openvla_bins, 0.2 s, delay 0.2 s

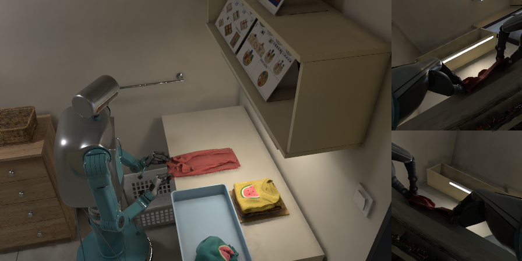R -138 253 1965, 84 -28 47, 4 -83 -56, 1, tips 15 37 126, 22 53 126, 3 53 127. L -165 172 2073, 98 15 -11, -5 79 61, 0, tips 15 -38 126, 22 -51 126, 3 -53 127. Base. Camera 1378, -3 -80 -60

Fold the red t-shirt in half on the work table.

128 119 121 127 125 132 0 128 128 128 128 128 128 128 128 128 128 118 122 127 124 132 0 128 128 128 128 128 128 128 128 128 128 128 128
